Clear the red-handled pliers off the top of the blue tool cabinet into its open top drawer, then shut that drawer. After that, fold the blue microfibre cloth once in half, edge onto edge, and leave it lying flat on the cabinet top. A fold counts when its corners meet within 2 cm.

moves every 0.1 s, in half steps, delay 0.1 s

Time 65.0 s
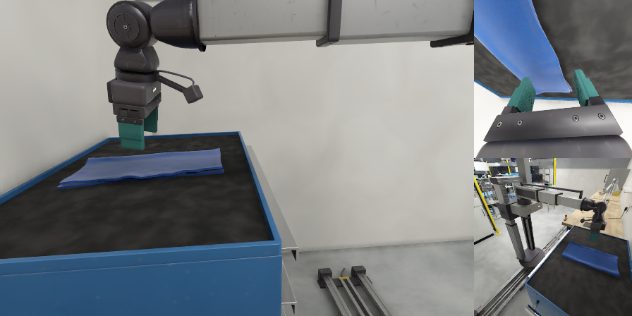C516 R457526378485597520495520402072e487478366

R635506507484500488500
R635506507484502488500
R635504507486500489500
R635504507487500488500
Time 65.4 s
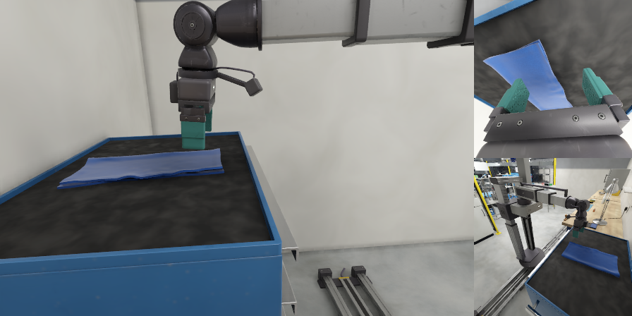C516 R484527380492599510496510401094e510478371

R631502506487500488500
R609502505487500490500
R579500505490500493500
R542500501
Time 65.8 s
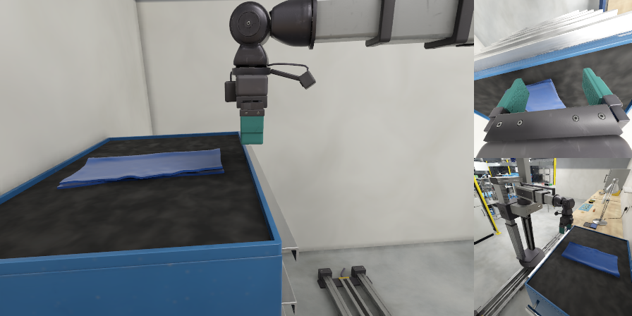C516 R510527381499600501497501400094e535478376

R516500502
hold
hold
hold
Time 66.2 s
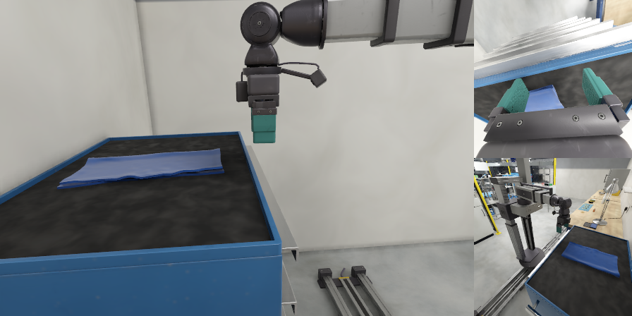C516 R512527381500600500497500400094e537478376

hold
hold
hold
hold
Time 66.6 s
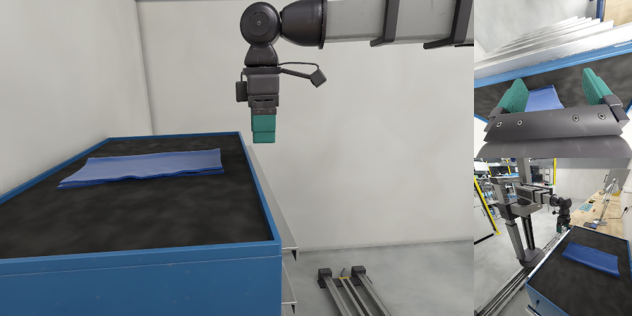C516 R512527381500600500497500400094e537478376

hold
hold
hold
hold
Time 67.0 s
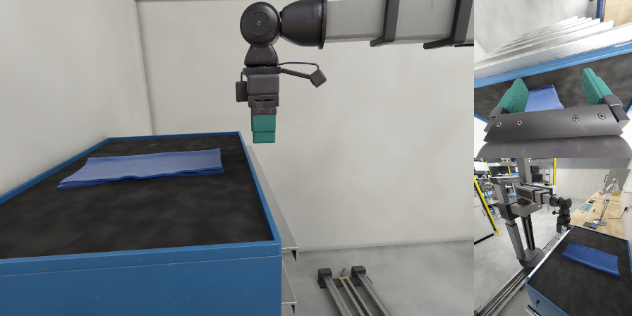C516 R512527381500600500497500400094e537478376

done
